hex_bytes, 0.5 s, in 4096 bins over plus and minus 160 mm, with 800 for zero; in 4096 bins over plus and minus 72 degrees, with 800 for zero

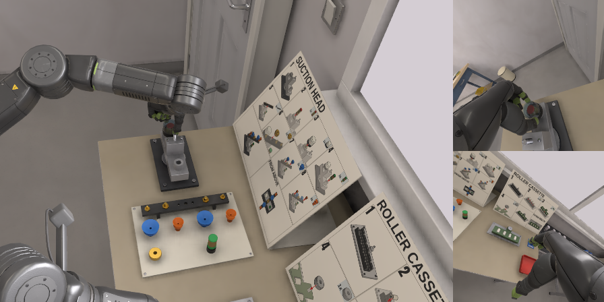R -58 662 238, 0 100 0, 100 0 7, 96, tips 15 -12 123, 21 106 124, 4 106 125, -13 107 122, -28 104 102. L -49 862 857, 0 100 0, 53 0 -85, 21, tips 16 -23 125, 15 -74 126, 6 -43 74, -10 -40 66, -22 -39 60. Base. Camera 954, 8 74 67, 99 -11 0

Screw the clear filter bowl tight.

8017FD7FE80080080000080080080080080080080080080080080080080080080080A7FD8068077F8E88F3381077F7EE80C86F7E58018007B98028007C48118017CB800800800
